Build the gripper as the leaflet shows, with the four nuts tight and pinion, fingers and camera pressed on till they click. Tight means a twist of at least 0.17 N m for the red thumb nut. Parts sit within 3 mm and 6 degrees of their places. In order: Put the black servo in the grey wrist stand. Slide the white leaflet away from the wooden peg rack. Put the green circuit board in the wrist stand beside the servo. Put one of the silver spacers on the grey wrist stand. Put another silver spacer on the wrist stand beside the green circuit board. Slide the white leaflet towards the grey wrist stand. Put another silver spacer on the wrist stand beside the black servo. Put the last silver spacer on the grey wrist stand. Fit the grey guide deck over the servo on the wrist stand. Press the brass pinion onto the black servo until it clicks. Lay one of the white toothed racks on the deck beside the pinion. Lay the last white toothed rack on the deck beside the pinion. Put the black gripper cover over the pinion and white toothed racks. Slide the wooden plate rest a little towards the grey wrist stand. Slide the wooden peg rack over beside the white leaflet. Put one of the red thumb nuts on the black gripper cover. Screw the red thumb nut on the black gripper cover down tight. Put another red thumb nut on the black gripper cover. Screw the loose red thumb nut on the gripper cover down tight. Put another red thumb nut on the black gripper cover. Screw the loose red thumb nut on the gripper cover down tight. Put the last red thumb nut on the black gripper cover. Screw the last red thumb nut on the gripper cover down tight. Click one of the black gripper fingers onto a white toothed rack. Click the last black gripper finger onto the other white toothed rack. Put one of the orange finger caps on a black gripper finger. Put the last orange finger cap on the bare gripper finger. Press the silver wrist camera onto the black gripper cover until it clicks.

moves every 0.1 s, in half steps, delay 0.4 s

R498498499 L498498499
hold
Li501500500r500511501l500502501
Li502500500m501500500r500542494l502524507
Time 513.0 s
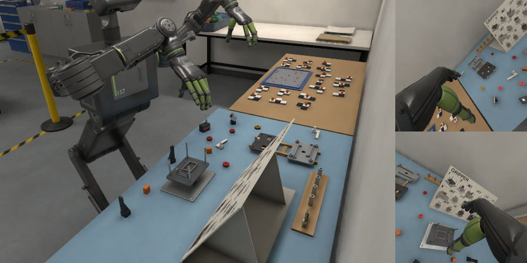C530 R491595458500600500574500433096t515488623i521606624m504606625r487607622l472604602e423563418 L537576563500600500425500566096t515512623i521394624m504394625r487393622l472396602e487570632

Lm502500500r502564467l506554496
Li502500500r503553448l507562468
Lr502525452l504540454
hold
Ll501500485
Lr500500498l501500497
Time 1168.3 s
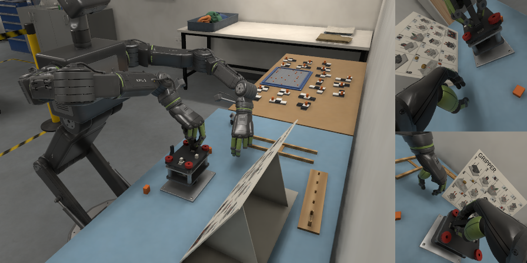C530 R490633458505600496588494452010t514533624i524558625m507559626r490543556l478542551e420566413 L530655477501600500518500598029t515475624i523431625m507430626r490460566l478461560e498595563

Rt500496500i500505500m500505500
Rt500494500i500508500m500508500r500499502l500499501
Rm500506500r500498506l500499504
Rt501498500i500504500r500499504l500499503
Rr500497504l501499505
R498490499r500499505l500500503
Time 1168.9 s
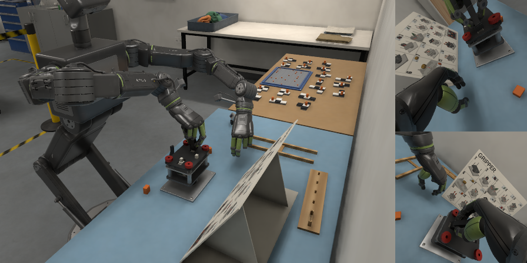C530 R490633458505600496588494452016t514531624i524561625m507562626r490543556l478542551e420566413 L530655477501600500518500598029t515475624i523431625m507430626r490460566l478461560e498595563

R498474499l500500503
R498458499l500500502 L491490501
R497448501r500500502 L480478502501502498500
R496444501e490470505 L466460502501508498500
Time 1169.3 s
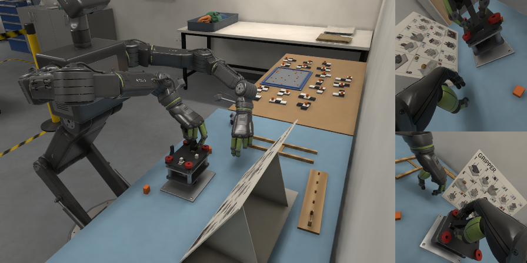C530 R490633458505600496588494453024t515527624i524566625m507567626r490540561l478540556e420566413 L530655477501600500518500598029t515475624i523431625m507430626r490460566l478461560e498595563

R496444499r500500501l500499501e488468505 L447444502500514500500e501468517
R497450495500498500500 L432432504500522500500e503462518
R497462489 L422430503500528500500e500468515
R494478471500492500500t500497500i500503500m499503499l501500501e492494498 L413434504500530500500e499472510
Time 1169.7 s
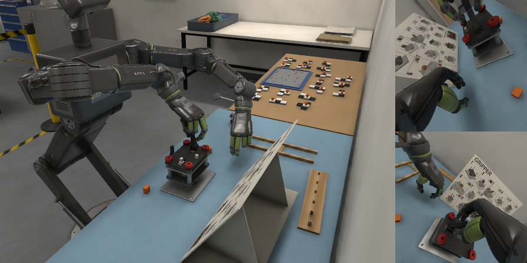C530 R491624458505600496588494452024t515527624i524566625m507567626r490540565l478540558e418560413 L527652478501600500519500598029t515475624i523431625m507430626r490460566l478461560e498592565

R495496450500482500500e460514460 L405440503499530502500e500474508
R491514428502470501500m500502500 L398456504501530503500e498480506
R489526415503456503500 L392476502502530501500e499488497
R489534408501446503500 L394498502502530501500e500498492
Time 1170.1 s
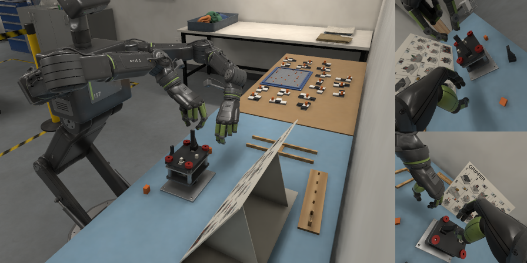C530 R490614456505600496589494454024t515527624i524566625m507567626r490540566l478539559e414556411 L512638478502600500536500593029t515475624i523431625m507430626r490460566l478461560e498584570

R489542408501444503500 L400522504499530502500e502510488
R491548409502446501500 L415536505499526502500e502520486
R492556413502448501500e471534480 L433544506500520500500e503526484
R494558418499448502500e478558483 L453538504499514502500e500520487
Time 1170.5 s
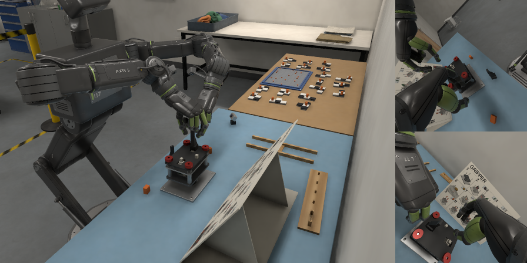C530 R489619440503600498598496479030t515525624i524569625m507569625r490540566l479539560e400565398 L490631478502600500557499582029t515475624i523431625m507430626r490460566l478461560e498581570

R494560425498448499500e492584487 L467532504499510502500
R490566432499448502500e504584495 L476524503
R494560439497448501500 L482516503500502500500
R495556450497454501500 L489510503
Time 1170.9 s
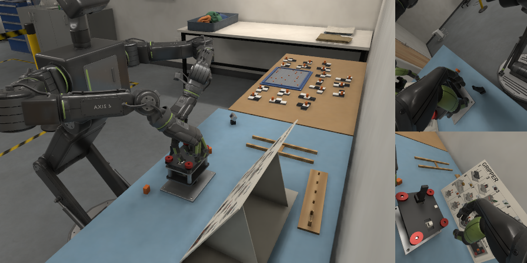C530 R488630420502600500598498519030t515525624i524569625m507569625r490540566l479539560e391576392 L473639479502600499570499571029t515475624i523431625m507430626r490460566l478461560e498585568

R496548461498466499500 L493506502
R497538470498476499500 L495502503
R496530478500486500500 L497500503
R498520487500492500500
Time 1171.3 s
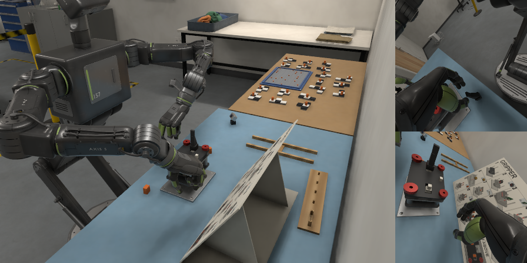C530 R486644405501600500584499554030t515525624i524569625m507569625r490540566l479539560e394591393 L469644479501600500573500568029t515475624i523431625m507430626r490460566l478461560e498587567

R497514491
R499508496498498499500
R499506496498498499500
hold
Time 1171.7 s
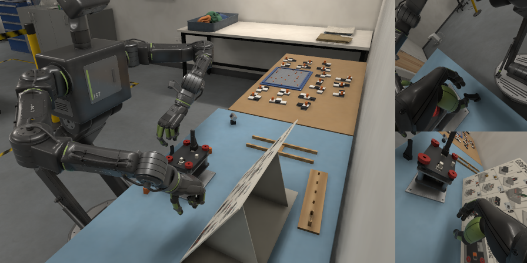C530 R486653398501600501575499567030t515525624i524569625m507569625r490540566l479539560e397596395 L468645479501600500573500568029t515475624i523431625m507430626r490460566l478461560e498587567

hold
R499498502
hold
hold
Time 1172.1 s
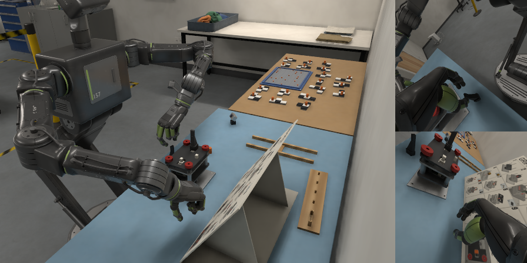C530 R486655396501600500573499568030t515525624i524569625m507569625r490540566l479539560e398597395 L468645479501600499573500568029t515475624i523431625m507430626r490460566l478461560e498587567

hold
hold
R499496504 L499498504
L501500504
hold
L499498502
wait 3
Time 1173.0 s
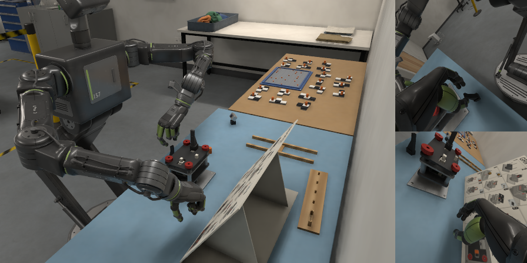C530 R486655397501600500573499568030t515525624i524569625m507569625r490540566l479539560e398597395 L468645479501600499573500568029t515475624i523431625m507430626r490460566l478461560e498587567

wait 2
L499512502
L499526502
L499538502
L499544502
L499546502500498500500
L500544500e499518491
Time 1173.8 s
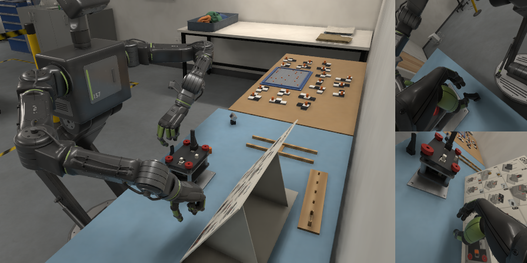C530 R486655396501600500573499568030t515525624i524569625m507569625r490540566l479539560e398597395 L468647479501600500573500568029t515475624i523431625m507430626r490460566l478461560e498589567

L500538500
L499530502
L499516504
hold
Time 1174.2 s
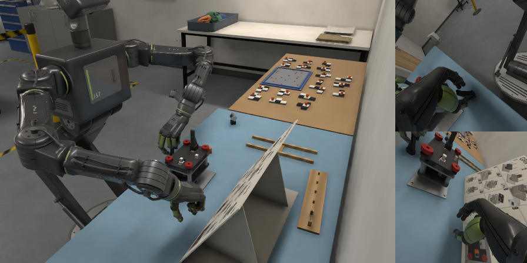C530 R486655396501600500573500568030t515525624i524569625m507569625r490540566l479539560e398597395 L468657479500600500572500569029t515475624i523431625m507430626r490460566l478461560e498594566

hold
Lt500497500i500504500m500506499
hold
Lm500506500
